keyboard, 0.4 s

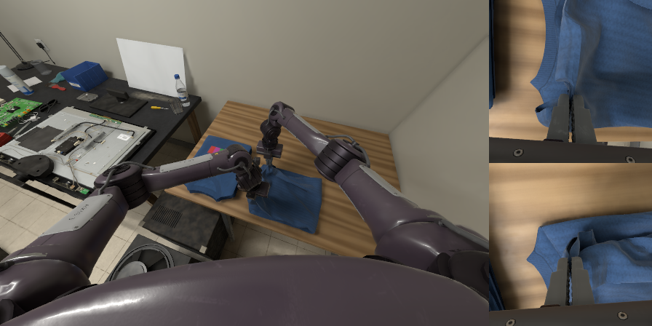R 121 654 473, 9 99 -5, 94 -11 -34, 3. L 54 638 301, 20 96 19, 93 -12 -34, 3. Base. Head -5 54. Camera 741, 0 81 58, 100 0 0

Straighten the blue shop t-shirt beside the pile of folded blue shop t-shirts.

R> a15 f11 w5 k2 e1 l3 z2 L> a12 f22 s4 k2 l2
